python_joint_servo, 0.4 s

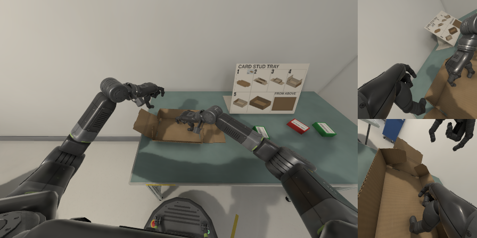R joints 55 22 -65 82 65 -46 -15, 528 33 14, 10 17 -98, 45 87 20, 38, tips 15 11 114, 15 85 118, 6 44 74, -10 40 66, -22 39 59. L joints 42 38 -25 108 53 -66 4, 550 169 178, 28 -19 -94, -78 52 -34, 41, tips 15 -8 117, 15 -86 118, 6 -44 75, -10 -40 66, -21 -39 59. Torso joints 282. Base. Head 6 46. Camera 93 9 570, 66 8 -75, 11 -99 -1
right.servo_j([0.963, 0.375, -1.127, 1.438, 1.139, -0.805, -0.261])
right.gripper.move(0.038)
right.move_thumb(0.015, 0.011, 0.114)
right.move_index(0.015, 0.085, 0.118)
right.move_middle(0.006, 0.044, 0.074)
right.move_ring(-0.010, 0.040, 0.066)
right.move_little(-0.022, 0.039, 0.059)
left.servo_j([0.740, 0.664, -0.440, 1.886, 0.931, -1.153, 0.064])
left.gripper.move(0.041)
left.move_thumb(0.015, -0.008, 0.117)
left.move_index(0.015, -0.086, 0.118)
left.move_middle(0.006, -0.044, 0.075)
left.move_ring(-0.010, -0.040, 0.066)
left.move_little(-0.021, -0.039, 0.059)
torso.move(0.282)
base.move(0.000, 0.000, 0.000)
head.move(0.110, 0.798)

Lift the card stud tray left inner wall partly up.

right.servo_j([0.942, 0.373, -1.129, 1.420, 1.151, -0.775, -0.291])
right.gripper.move(0.040)
right.move_thumb(0.016, 0.010, 0.116)
right.move_index(0.015, 0.085, 0.119)
right.move_middle(0.006, 0.044, 0.075)
right.move_little(-0.021, 0.038, 0.060)
left.servo_j([0.741, 0.664, -0.440, 1.884, 0.932, -1.153, 0.062])
left.gripper.move(0.094)
left.move_thumb(0.015, 0.011, 0.123)
left.move_index(0.021, -0.104, 0.125)
left.move_middle(0.004, -0.098, 0.125)
left.move_ring(-0.013, -0.091, 0.123)
left.move_little(-0.027, -0.077, 0.107)
